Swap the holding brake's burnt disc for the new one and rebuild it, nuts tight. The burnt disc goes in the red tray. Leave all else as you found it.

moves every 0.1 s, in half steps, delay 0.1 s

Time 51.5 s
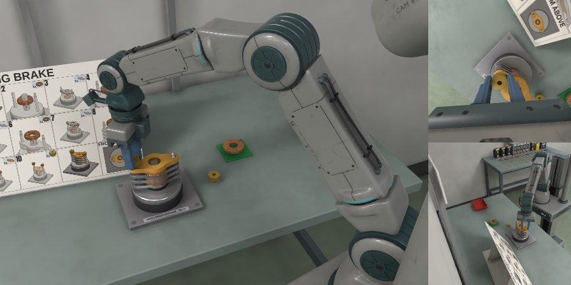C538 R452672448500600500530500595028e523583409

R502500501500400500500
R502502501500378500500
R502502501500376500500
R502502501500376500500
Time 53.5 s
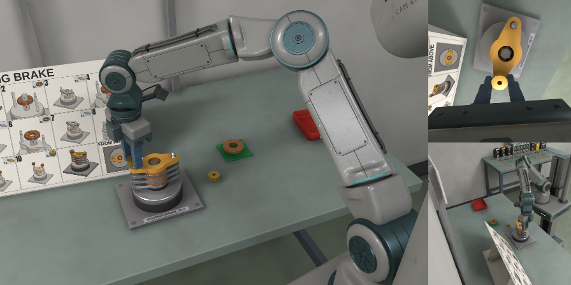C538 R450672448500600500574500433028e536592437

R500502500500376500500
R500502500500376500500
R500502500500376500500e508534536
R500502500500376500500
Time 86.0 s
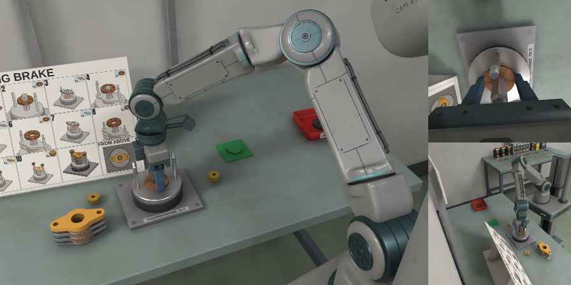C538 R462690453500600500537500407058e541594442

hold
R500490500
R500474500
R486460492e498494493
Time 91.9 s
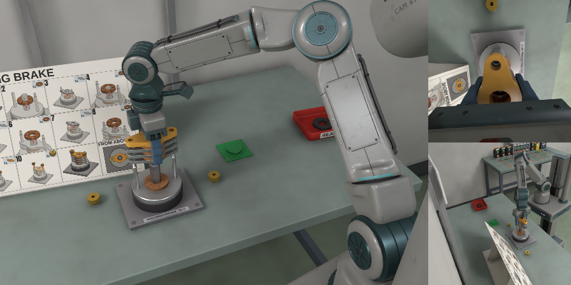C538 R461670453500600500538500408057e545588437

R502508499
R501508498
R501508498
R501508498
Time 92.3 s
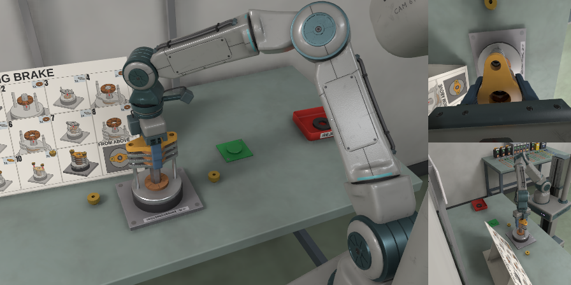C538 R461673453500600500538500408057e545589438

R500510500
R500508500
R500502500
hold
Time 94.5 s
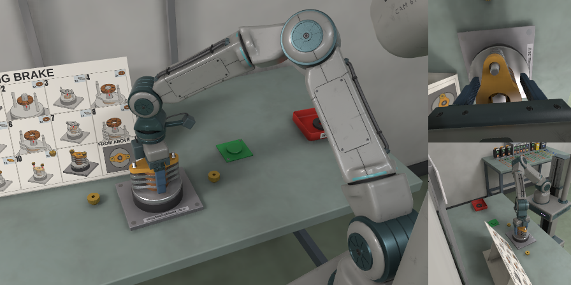C538 R461689453500600500538500408075e542594442

R499450502500468500500
R499426502500454500500
R502418501500450500500
R517426507500448500472
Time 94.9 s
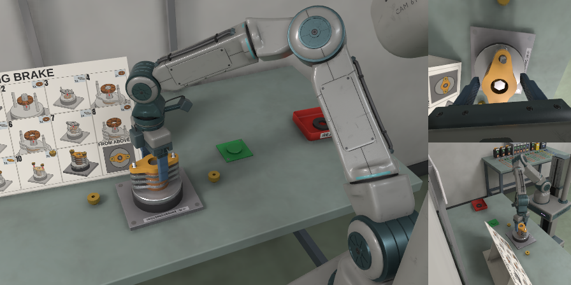C538 R461678453500600500559500419075e544592442

R548442523500446500500e557484505
R578470538500446500500e577490515
R596504548500446500500
R598532548501444498500
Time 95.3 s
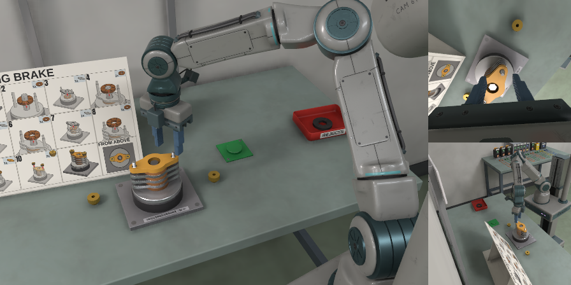C538 R473669458500600500585500448047e555589442

R593550545500444500500
R580568539500444500500
R564582532500444500500e550542542
R541586523501444498500e532552547
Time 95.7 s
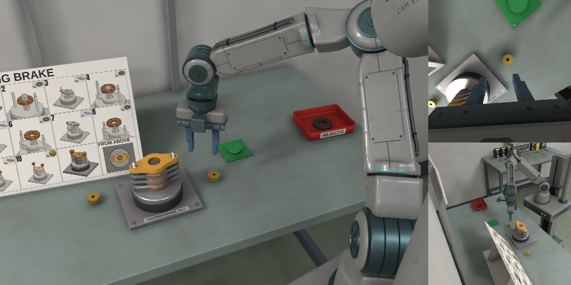C538 R492680467500600500599500486047e572592447

R523584513501444498500
R509564505500456500500
R502532501500478500500
hold
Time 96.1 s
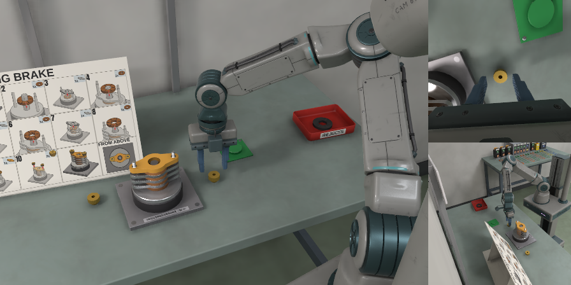C538 R496696469500600500598500521047e576602456

hold
R502504494
R503514490
R502530492
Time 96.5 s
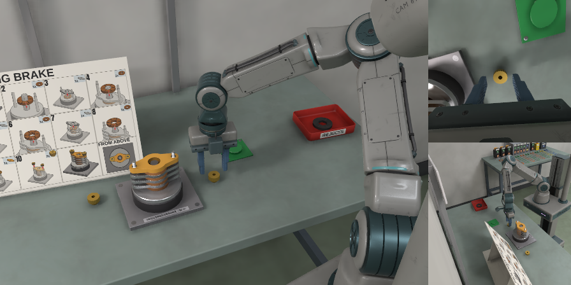C538 R496696469500600500598500521047e576602456

R501540496
R501530498
hold
hold
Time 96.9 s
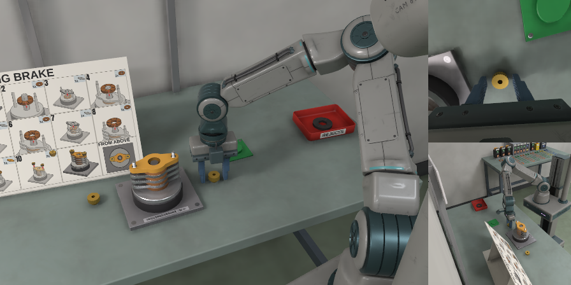C538 R496703468500600500598500521047e574605458

hold
R501500504
R502500509500500500460
R500500508500500500460
R499500504500500500464
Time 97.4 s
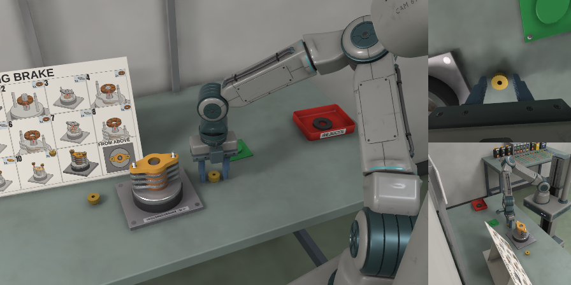C538 R497703468500600500598500521036e575605458

R500500500
hold
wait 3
R500464500500482500500
R500426500500462500500
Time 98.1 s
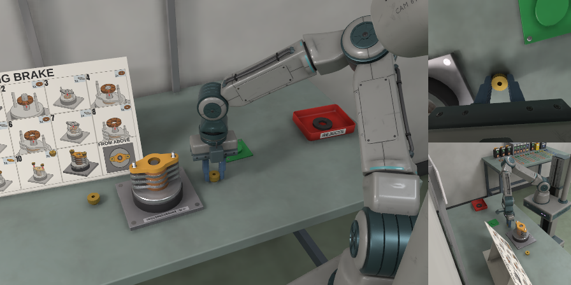C538 R497703469500600500598500521028e575605458

R493400496500444500500e523482486
R482394490500436500500e513490491
R469394486498432499500
R456398481500432500500
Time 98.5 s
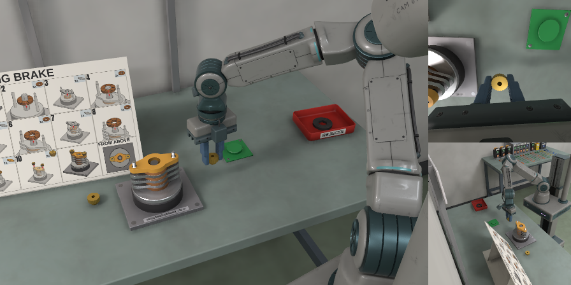C538 R495685468500600501584500554028e579601456

R440412472500432500500
R427428464500432500500
R421462458501432498500
R427492459500434500500
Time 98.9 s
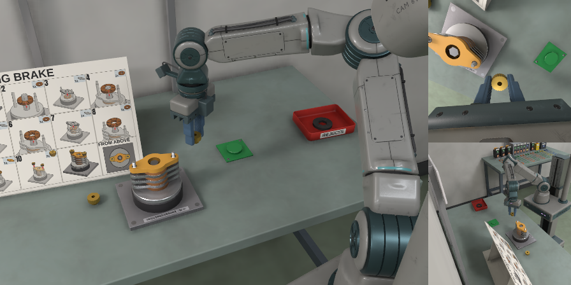C538 R484666463500600500548500588028e571601455

R452516473500452500500e455532518
R482526490500474500500
R498520499
hold
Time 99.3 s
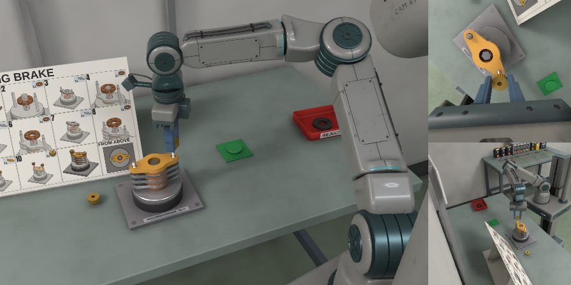C538 R474667457500600500515499599028e561606458

hold
hold
R500502500
R501508498
R499512498
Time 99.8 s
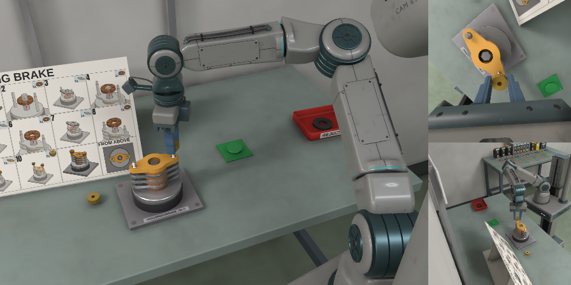C538 R474668457500600501514499599028e561606458

R498516499
R498516499
R499516498
R501510498
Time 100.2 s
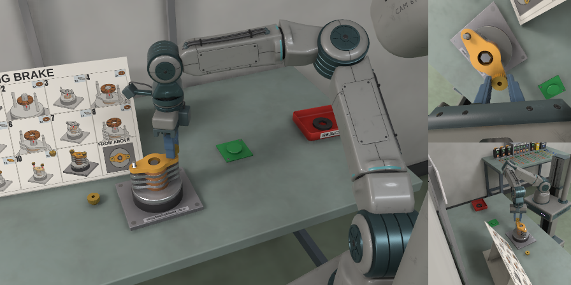C538 R473671457500600501514499599028e560607459

hold
hold
R501508498500548500500
R501508498500598500500
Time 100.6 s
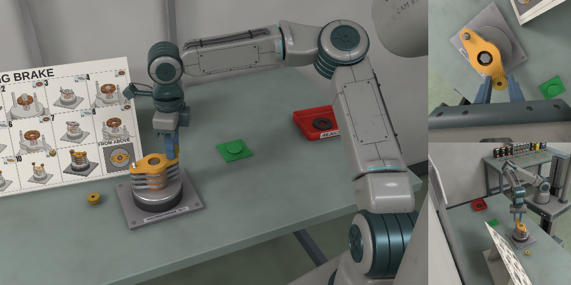C538 R473672457500600501517499599028e560607459

R501508498500622500500e498462472
R501508498500626500500
R501508498500626500500
R500508500500626500500
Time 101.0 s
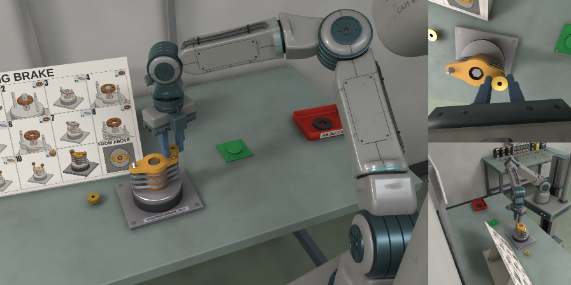C538 R473672457500600500586500551028e559600453

R500508500500626500500e488464463
R498508499500626500500e488466465
R499508498500626500500e484466462
R497508497500626500500e481468459
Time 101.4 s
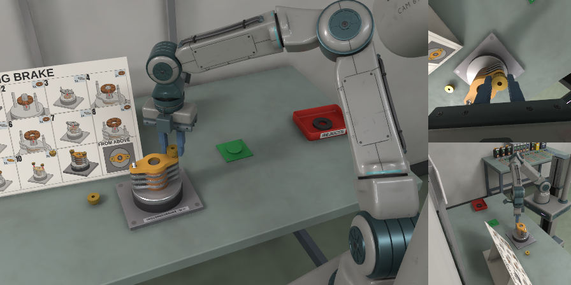C538 R473672457500600500593500464028e557592445

R497508497500624500500e481472459
R496506499500624500500e480474461
R496506499500626500500
R498506499502626501500
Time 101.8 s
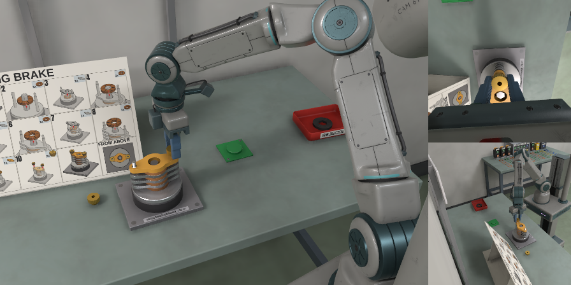C538 R472672457500600500531500405028e553585437

R498506499502626501500
R498508501500626500500e482486470
R498508501500626500500e483488474
R498508501500626500500e481488473
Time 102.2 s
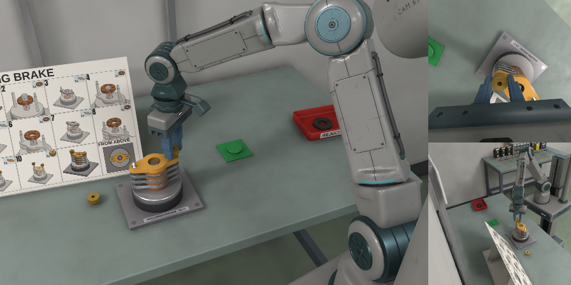C538 R472672458500600500445500417028e549581429

R498508501500626500500e481490471
R498508501500626500500e481492473
R498508501500626500500e482494476
R498508501500626500500e482494476
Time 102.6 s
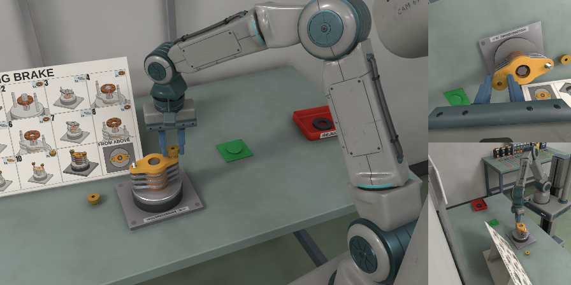C538 R473672458500600500400500492028e546578423

R499506502500626500500e484496478
R499506502500626500500
R499506502500626500500
R499506502500626500500
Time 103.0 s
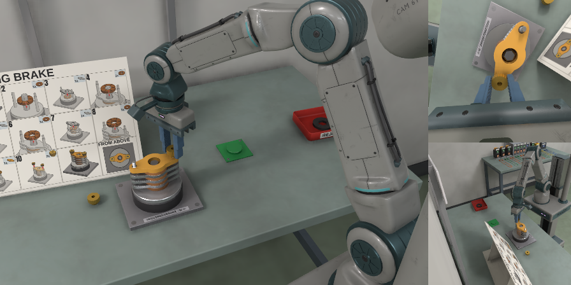C538 R473672458500600500431500573028e543577418

R500506500500626500500
R500506500500620500500
R500506500500598500500
R500506500500570500516
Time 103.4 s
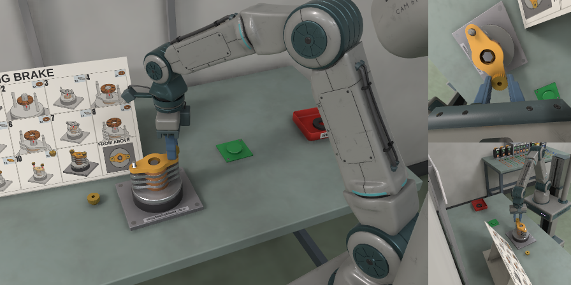C538 R473672457500600500511500599028e539576413

R500506500500538500500
hold
hold
hold
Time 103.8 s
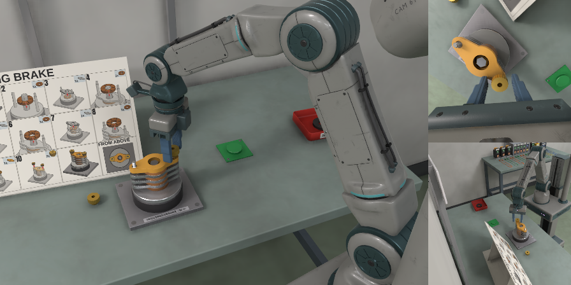C538 R473673457500600500533500594044e538576411

hold
R500500500500452500500e509500513
R501500498500402500500
R502500501500378500500
R500500500500376500500
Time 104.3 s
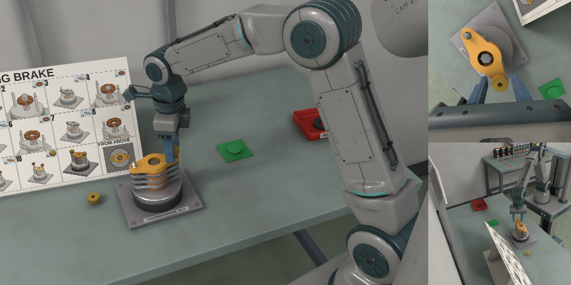C538 R473673457500600500511500599044e539576413

R500500500500376500500
R501500502500376500500e517506526
R500500500500376500500
R500500500500376500500
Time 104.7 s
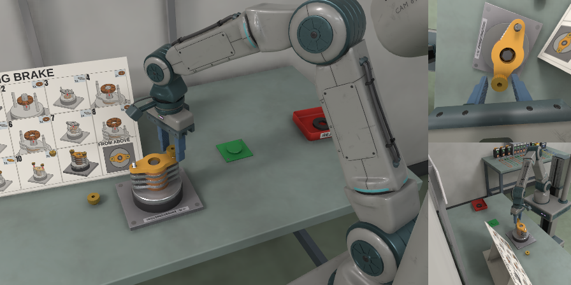C538 R473673458500600500422500563044e542577418

R499500498501376498500
R500500500501376498500e517510528
R500500500500376500500
R502500501498376499500
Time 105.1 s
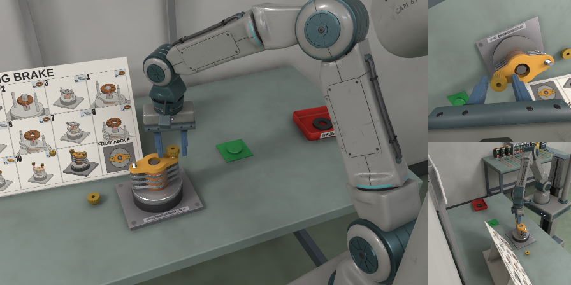C538 R472673458500600501403500478044e545579423

R502500501498376499500
R499498502500376500500e519514533
R502500501500376500500
R502500501500376500500
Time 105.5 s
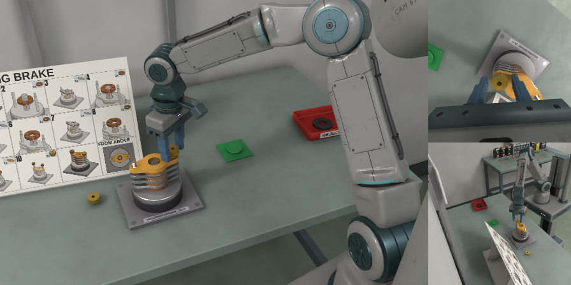C538 R472673458500600500447500415044e549581429

R500502500500376500500
R500500500500378500500e519524541
R500500500500378500500
R500500500500376500500
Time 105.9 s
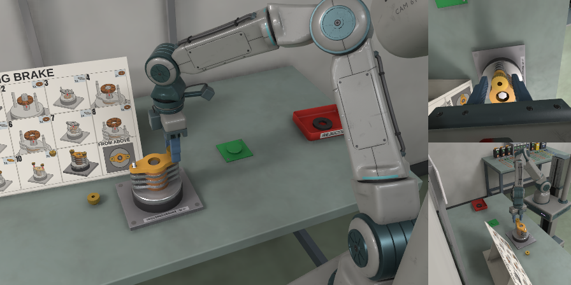C538 R472672457500600500543500410044e553585436

R500500500500376500500
R501498498500376500500e518536543
R500500500500376500500
R500500500500376500500
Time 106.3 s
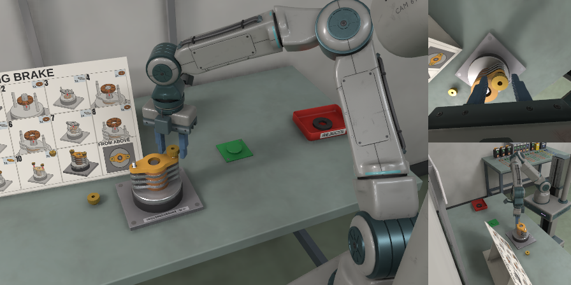C538 R472672456500600500598500478044e557591445

R500500500500376500500
R499498502500376500500e511546541
R499500502500376500500
R499500502500382500500
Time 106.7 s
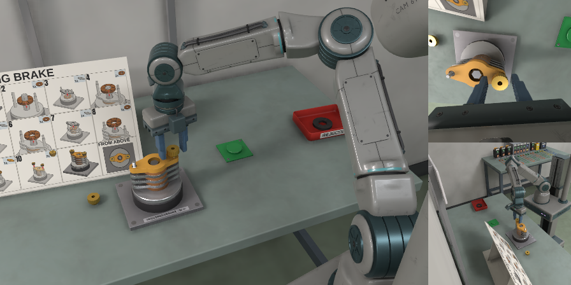C538 R473672457500600500578500563044e560600453

R502500501500404500500
R502500501500432500460e503528520
R501500498500464500460
R499500502500488500472
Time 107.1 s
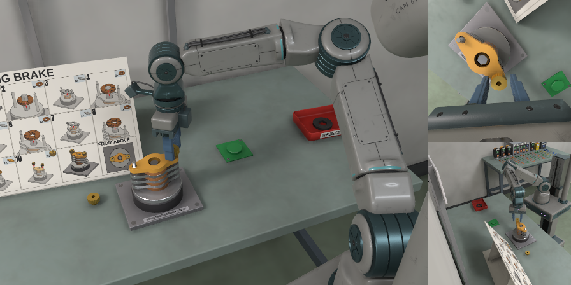C538 R474672457500600500519500598028e561607459

hold
hold
hold
R500500500500550500500
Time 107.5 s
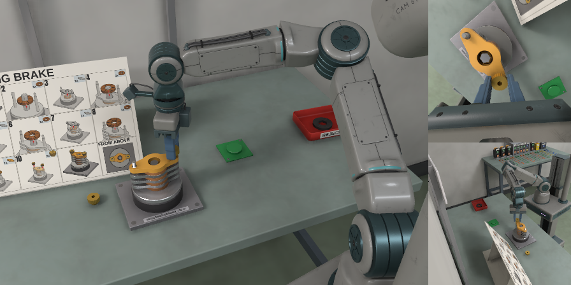C538 R474672457500600500513500599028e561608459

R500500500500600500500
R500500500500624500500e493456467
R498500499500626500500
R498502499500626500500
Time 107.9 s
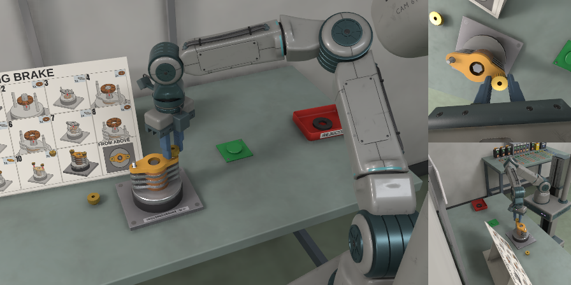C538 R473672457500600500573500569028e560602455

R498502501500624500500e486460464
R498502499500624500500
R498502499500624500500
R498502499500624500500e483468459
